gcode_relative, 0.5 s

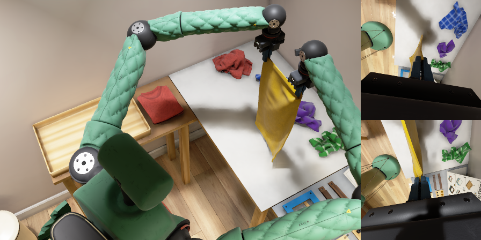R 799 -133 487, 0 1 -100, 93 -37 0, 3. L 873 67 481, -1 -3 -100, 94 -34 0, 4. Base. Camera -148 -445 1620, 40 41 -82, 67 -74 -4

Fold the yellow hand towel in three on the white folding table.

T1 G91 G1 X0.2 Y0.4 Z-1.2 A0.1 B0.1 C0.8 S0.0
T2 G91 G1 X-0.2 Y0.4 Z2.3 A0.6 B0.2 C0.0 S6.0
